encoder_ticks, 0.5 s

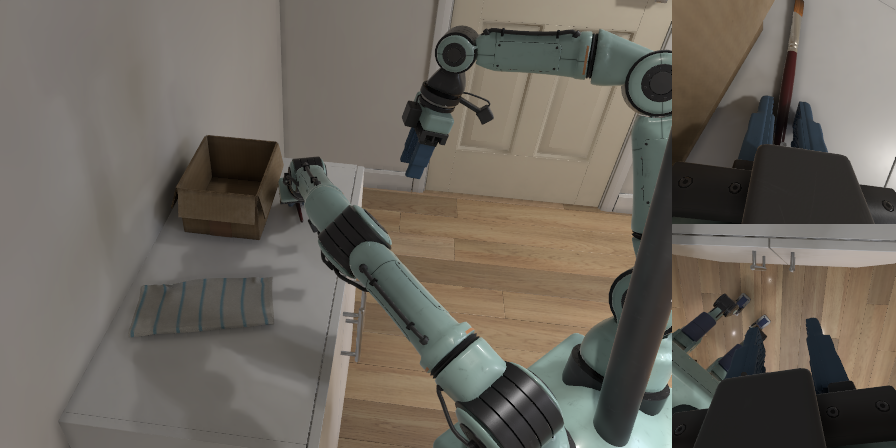R joints -8 14 21 88 -18 71 -28, 374 -57 251, 10 23 -97, 85 -53 -4, 40. L joints -5 65 19 47 -41 30 0, 657 5 18, 58 -28 -76, -44 -90 0, 21. Torso joints 280. Camera -256 629 877, 59 -48 -64, -61 -79 3
1956,2207,2292,3046,1839,2854,1734,40,1990,2789,2261,2581,1583,2390,2045,21,280

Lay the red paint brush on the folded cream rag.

1956,2207,2292,3046,1839,2854,1734,40,1985,2732,2258,2631,1587,2401,2061,0,280
